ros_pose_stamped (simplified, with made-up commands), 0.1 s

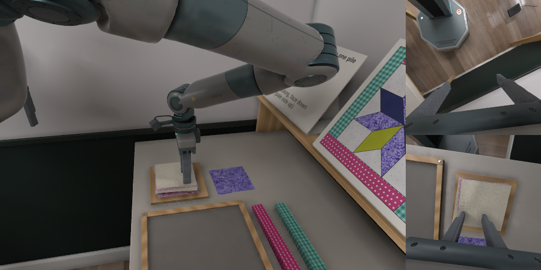R 438 -286 51, -2 -1 -100, 94 33 -2, 46. L 443 276 193, 0 0 -100, 0 100 0, 128. Base. Camera -222 -438 598, 85 13 -51, 15 -99 1
right_pose: {position: {x: 0.4382, y: -0.2858, z: 0.0507}, orientation: {x: -0.578, y: -0.816, z: 0.007, w: 0.005}}
right_gripper: {position: 0.0458}
left_pose: {position: {x: 0.4428, y: 0.2765, z: 0.1934}, orientation: {x: 0.000, y: -1.000, z: 0.000, w: 0.001}}
left_gripper: {position: 0.1280}
base: {forward: 0.0000, left: 0.0000, turn_left: 0.000}

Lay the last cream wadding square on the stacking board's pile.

right_pose: {position: {x: 0.4372, y: -0.2861, z: 0.0498}, orientation: {x: -0.578, y: -0.816, z: 0.005, w: 0.003}}
right_gripper: {position: 0.0459}
left_pose: {position: {x: 0.4428, y: 0.2767, z: 0.1934}, orientation: {x: 0.000, y: -1.000, z: 0.000, w: 0.000}}
